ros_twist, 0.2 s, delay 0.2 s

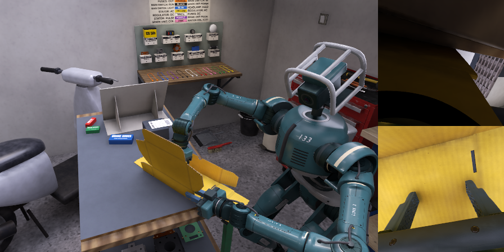R 555 -155 878, 16 9 -98, 48 -88 0, 75. L 548 5 902, 45 -88 -15, 88 47 -7, 21. Base. Camera 822 690 1596, -31 -82 -49, -94 35 1

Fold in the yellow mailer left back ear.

right_twist: {linear: {x: 0.000, y: 0.000, z: 0.000}, angular: {x: 0.00, y: 0.00, z: 0.00}}
right_gripper: {position: 0.076}
left_twist: {linear: {x: -0.002, y: -0.002, z: 0.003}, angular: {x: 0.00, y: 0.00, z: 0.00}}
left_gripper: {position: 0.016}
cmd_vel: {linear: {x: 0.000, y: 0.000}, angular: {z: 0.00}}
